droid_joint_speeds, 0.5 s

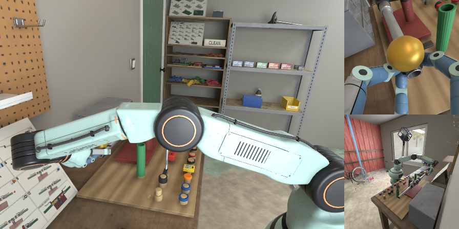R joints -10 57 45 -58 97 -105, 617 -95 1028, -15 -87 -46, -61 45 -65, 19, tips 0 -8 144, 30 17 146, -8 4 145. Torso joints 267. Base. Camera 262 506 1410, 16 -93 -34, -98 -18 5

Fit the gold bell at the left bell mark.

[0.23, -0.14, 0.24, -0.02, -0.30, 0.02, 0.97, 0.000, -0.005, 0.002, 0.008, 0.004, 0.006, -0.004, 0.004, 0.004, 0.000, 0.000, 0.000, 0.000]
